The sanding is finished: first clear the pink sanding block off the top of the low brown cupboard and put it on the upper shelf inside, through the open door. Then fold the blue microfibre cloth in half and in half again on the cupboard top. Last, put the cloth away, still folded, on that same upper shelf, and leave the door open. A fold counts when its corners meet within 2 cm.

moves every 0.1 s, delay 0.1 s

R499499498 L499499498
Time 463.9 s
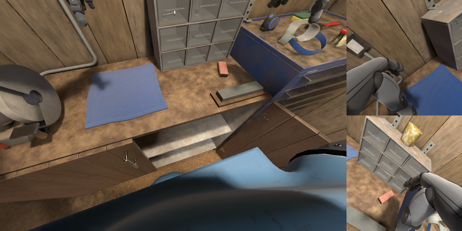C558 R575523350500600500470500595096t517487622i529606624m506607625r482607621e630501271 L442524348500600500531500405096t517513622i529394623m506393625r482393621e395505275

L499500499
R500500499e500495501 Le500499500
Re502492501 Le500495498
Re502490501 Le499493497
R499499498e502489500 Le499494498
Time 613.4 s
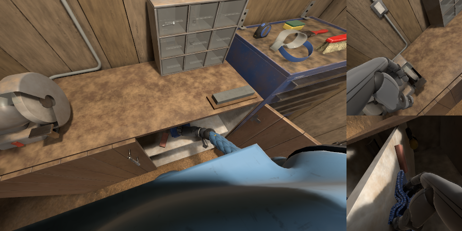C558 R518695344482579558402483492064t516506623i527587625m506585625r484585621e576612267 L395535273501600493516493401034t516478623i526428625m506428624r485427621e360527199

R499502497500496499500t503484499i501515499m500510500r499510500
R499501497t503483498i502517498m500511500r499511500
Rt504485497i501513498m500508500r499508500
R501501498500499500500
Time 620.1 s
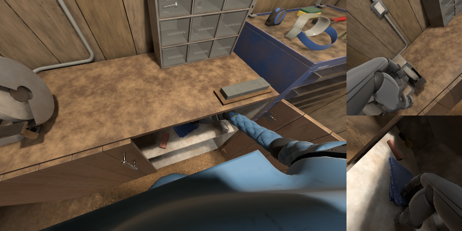C558 R541677351477593530403478493039t517519624i526574625m506574624r485574621e597599280 L397518266501600493516493401034t516478623i526428625m506428624r485427621e360521205

R498500500501499504500t500504500i500496500m500496500r500497500
R498499500501499503500t500502500i500499500m500499500r500497500
R498500499500499504500t500504499i500497500m500498500r500497500
R498500499500498505500t500501500i500499500m500499500
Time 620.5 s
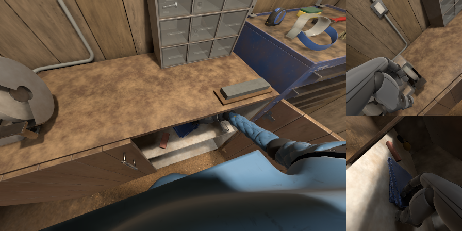C558 R540677351471591531404473492031t517523623i526570624m506571624r485569621e594601280 L397518266501600493516493401034t516478623i526428625m506428624r485427621e360521205

R498499499500498505500t500503500i500496500m500496500r500497500
R498499499500498505500t500502501m500493501r500495500
R498500499500498506500i500497500m500496500
R498500499500498508500t500503500i500497500m500495500r500494500e488505508
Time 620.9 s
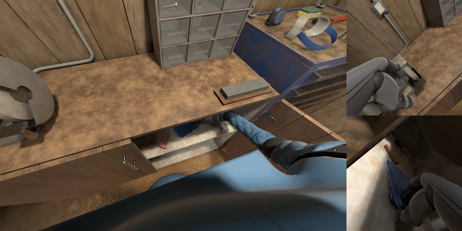C558 R539677351463588529407465489023t517527623i525566624m506567625r486564621e591602282 L397518266501600493516493401034t516478623i526428625m506428624r485427621e360521205

R499501499500497509500t500504500i500497501m500495500
R499501499500496510500t500504500i500497500
R499500499t501503500i500496500m500496500
Rt501503501i500496500
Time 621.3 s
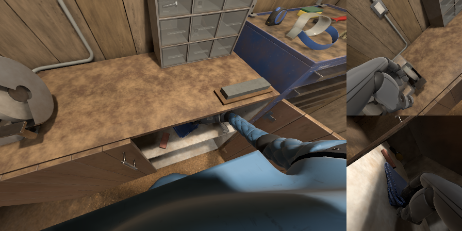C558 R538677351450582528413452485014t516532623i525562624m506561625r486559621e586602286 L398517265501600493516493401034t516478623i526428625m506428624r485427621e360520205

R500499499500500500500t501501500i500499500r500496500
Rt501506498i500496499m500497499r500495500
Rt500505498m500497499r500495500
hold
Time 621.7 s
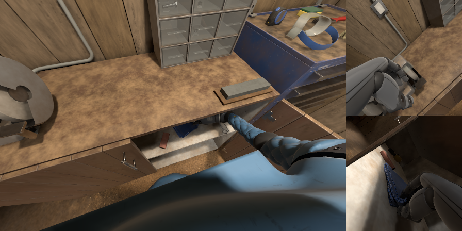C558 R538677351450582528414452485007t517536623i525560624m506559624r487556621e585602286 L398517265501600493516493401034t516478623i526428625m506428624r485427621e360520205

Rt500502500
hold
R500498499
R500497499
R501496500t501503499i500497499m500498499r500499500
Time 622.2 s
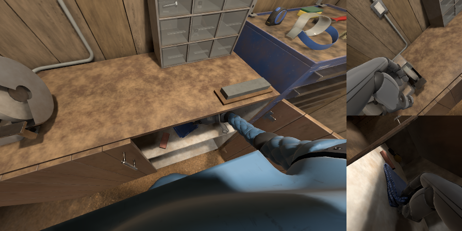C558 R538677351450582527413452485005t517537622i525559624m506558624r487554621e586602286 L397517265501600493516493401034t516478623i526428625m506428624r485427621e360520205

R500494499
R499490498m500498500
R498488498
R496485497i500497499
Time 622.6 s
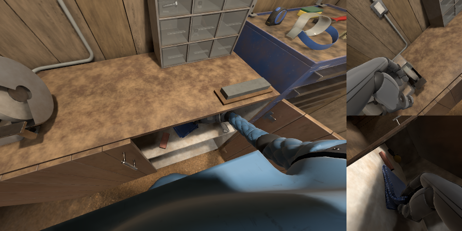C558 R538674350450582528413452485003t517538622i525558624m506557624r487553621e589602283 L398517265501600493516493401034t516478623i526428625m506428624r485427621e360520205

R494483496t500503499
R493482495t501504499
R493482495i500497499
R492483496
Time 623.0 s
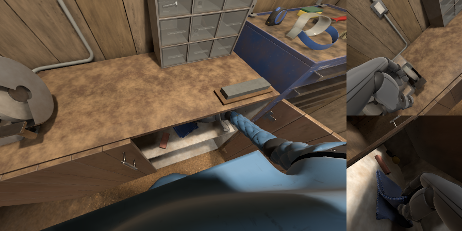C558 R535667349450582527413453485003t517538622i525558624m506557624r487553621e595601279 L397517265501600493516493401034t516478623i526428625m506428624r485427621e360520205

R493486497i500496499m500498499
R496492498t501505499
R499497499500500501500
hold
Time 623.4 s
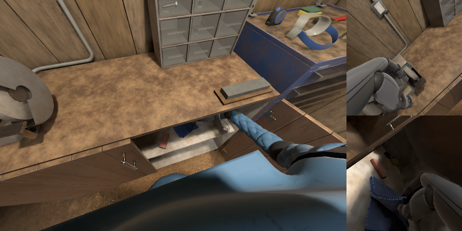C558 R532662348450582527413452485003t517538622i524558624m506557624r487553621e596601277 L397517265501600493516493401034t516478623i526428625m506428624r485427621e360520205

Rt501506498i500495499r500499500
R500498499m500497499
R500499496
R502501494t501507498
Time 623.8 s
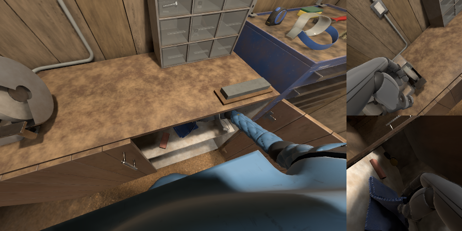C558 R532662347450582527414452485002t517538623i524557624m506556624r487552621e597601277 L398517265501600493516493401034t516478623i526428625m506428624r485427621e360520205

R503504493i500495498
R504506493t501508498m500497499
R504509494i500494498
R505511496t501508497r500499500
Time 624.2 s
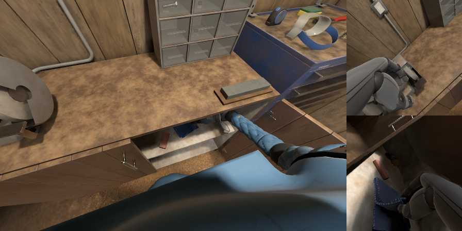C558 R534666345450582528414452485002t517538623i524557624m506556624r487552621e596601275 L397517265501600493516493401034t516478623i526428625m506428624r485427621e360520205

R505512497t501509497
R505512499m500496499
R505513501
R504511501
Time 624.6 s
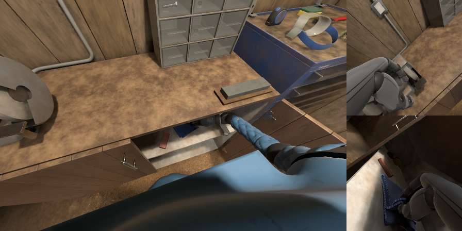C558 R536672345449582528414452485001t517538623i524557624m506555625r487551621e593602277 L397517265501600493516493401034t516478623i526428625m506428624r485427621e360520205

R502505500
Ri499493498
R500499499500500499500
hold
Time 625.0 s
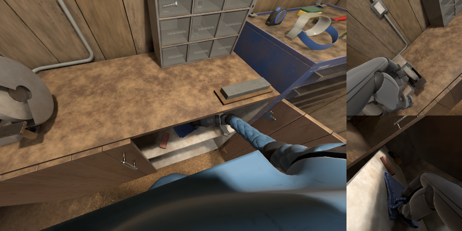C558 R536673345450582528414452485001t517538623i524557624m506555625r487551621e592603278 L397517265501600493516493401034t516478623i526428625m506428624r485427621e360520205

Rt501510497r500499500
hold
hold
R501498500m500496498
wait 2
R502500499500500499500
R503501499500501496500t501508497i500494498m500497498r500501500
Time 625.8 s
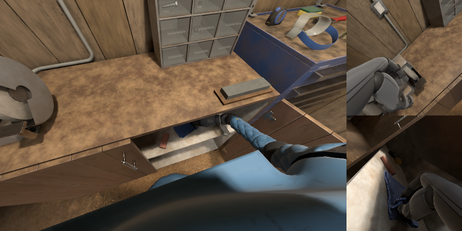C558 R537673345450582527413453485001t517538623i524557625m506555625r487550621e593602278 L397517265501600493516493401034t516478623i526428625m506428624r485427621e360520205

R503502499500503492500t500501499i500500499m500503499r499507500
R502502499500504489500t500498500i500502500m500504500r499508500
R501502499500504487500t500491501i501508500m500510500r499509500
R502502499500504487500t500494501i500505500m500505501r499506500
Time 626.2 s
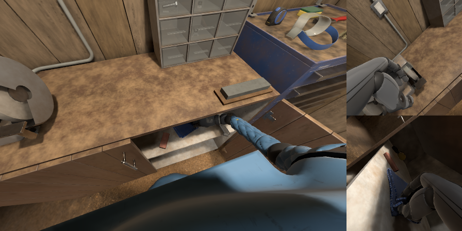C558 R538675345463588529407465489005t517536623i525559624m506558624r487557621e598601275 L397517265501600493516493401034t516478623i526428625m506428624r485427621e360520205

R502501500500504489500t500490501i501509500m500508500r499509500e508496499
R502500499500503491500t500497500i500505500m500502500r500505500
R503499499500502494500t500493500i501510500m500506500r499508500
R502499499500501496500t500498500i501506500m500502500r500503500
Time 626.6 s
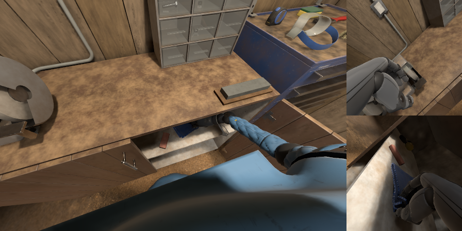C558 R539676345479593531402480494022t517528624i525567624m506566624r486565621e601598275 L397517265501600493516493401034t516478623i526428625m506428624r485427621e360520205

R503499500500501497500t500493500i501510500m500507500r499507500
R503499500500501497500t500497500i501505500m500502500r500503500
R503499500t500493500i501510500m500507500r499508500
R502498500500501498500t500493500i501510500m500506500r499507500
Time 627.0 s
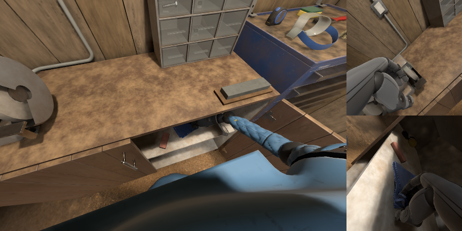C558 R541676345484594531401485496034t517523624i526575624m506571625r485571621e603597275 L397517265501600493516493401034t516478623i526428625m506428624r485427621e360520205

R502496499m500506500
R501494498
R502491496i500501500
R503488492500501501500i500499500
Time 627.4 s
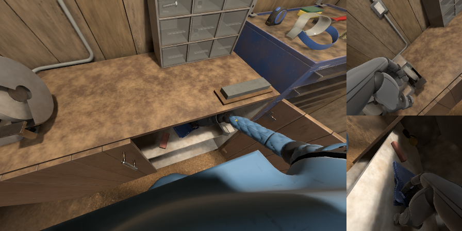C558 R542674344486594531401486496048t517516624i527584624m506577625r485578621e605596275 L397517265501600493516493401034t516478623i526428625m506428624r485427621e360520205

R502488483500505503500i499495501
R499490474499509504500i499494501
R498492469498511505500
R498493468498512506500i500497500
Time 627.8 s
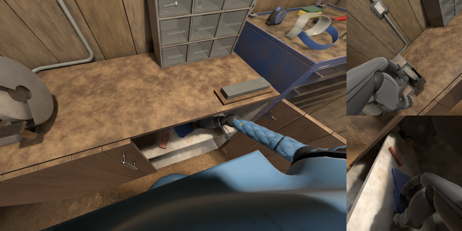C558 R542670336485594531402482506046t516516624i526579625m506578625r485578621e613592266 L398517265501600493516493401034t516478623i526428625m506428624r485427621e360520205

R498494469499512506500
R498494472499511506500
R498496479499508504500
R499497487499505502500
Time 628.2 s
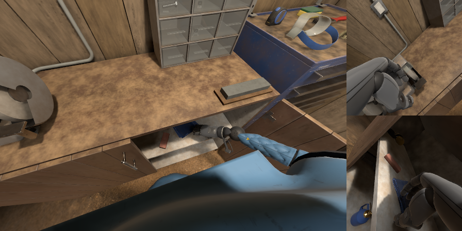C558 R541667323482593531406474524045t516516624i526577625m506578625r485578621e617590256 L397517265501600493516493401034t516478623i526428625m506428624r485427621e360520205

hold
R500499498500501501500
hold
hold
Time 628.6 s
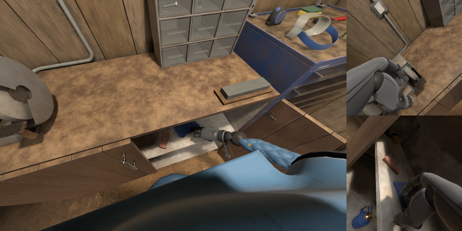C558 R540667321482593532408473527045t516516624i526577625m506578625r485578621e617590254 L397517265501600493516493401034t516478623i526428625m506428624r485427621e360520205

R500498498500502500500
R500496495499504501500
R499494491498508503500
R499492488498513504500
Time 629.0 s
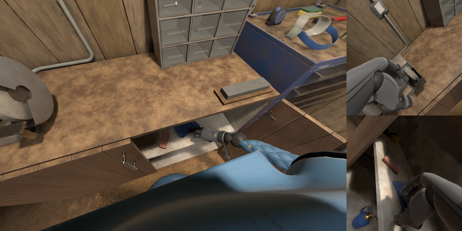C558 R540666320482593531409472532045t516516624i526577625m506578625r485578621e617590249 L397517265501600493516493401034t516478623i526428625m506428624r485427621e360520205

R499491486498516505500
R500490485498517505500
R501490485498517504500
R502490485498517504500
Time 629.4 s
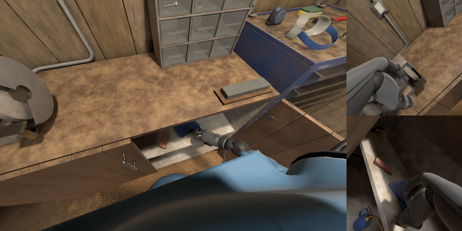C558 R540662313483593532422467554045t516516624i526577625m506578625r485578621e605595226 L397517265501600493516493401034t516478623i526428625m506428624r485427621e360520205

R503491485498517505500
R503491485498517505500
R504491486498518505500e460496462
R504491487498518505500e461494466
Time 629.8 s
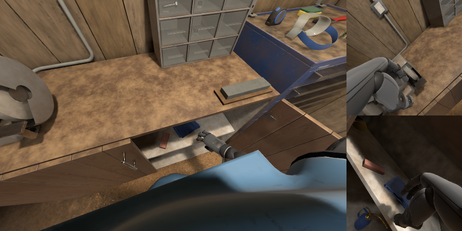C558 R541659307485593533442464573045t516516624i526577625m506578625r485578621e588595206 L397517266501600493516493401034t516478623i526428625m506428624r485427621e360520205

R503491487499516504500
R503492488499514504500
R503494492500510503500e479493486
R502496495500506502500e491495493
